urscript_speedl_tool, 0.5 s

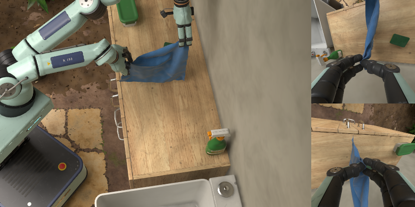R -109 1487 931, 28 88 38, -21 -34 92, 0, tips 0 -6 173, 15 9 176, -15 8 176. L 131 1374 969, 10 94 -33, -13 34 93, 0, tips 0 6 172, 15 -10 176, -15 -10 176. Camera 2509, 1 90 44, 100 -1 0

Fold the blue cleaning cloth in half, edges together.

speedl(in_tool([0.000, 0.000, 0.000, 0.00, 0.00, 0.00]), a=5) # right
rq_move(255) # right
set_thumb([0.000, 0.000, 0.000]) # right
set_index([0.000, 0.000, 0.000]) # right
set_middle([0.000, 0.000, 0.000]) # right
speedl(in_tool([0.000, 0.000, 0.000, 0.00, 0.00, 0.00]), a=5) # left
rq_move(255) # left
set_thumb([0.000, 0.000, 0.000]) # left
set_index([0.000, 0.000, 0.000]) # left
set_middle([0.000, 0.000, 0.000]) # left
